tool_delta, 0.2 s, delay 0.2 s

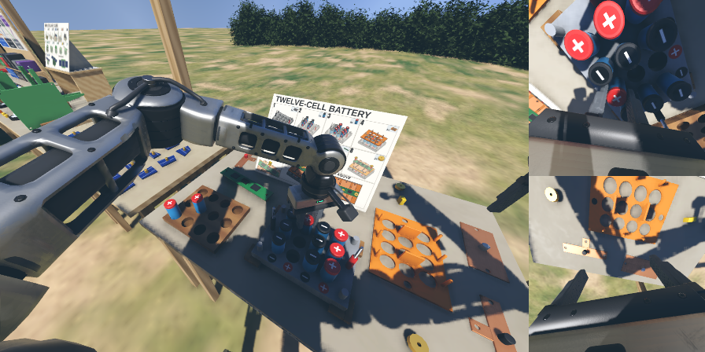R 462 277 166, 0 100 0, 8 0 100, 110. L 112 392 272, 0 100 0, -97 0 -25, 32. Base. Head 12 41. Camera 459, 0 65 76, 100 0 0

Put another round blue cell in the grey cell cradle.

R500500500500500500500 L500500501500500500518 B500500500
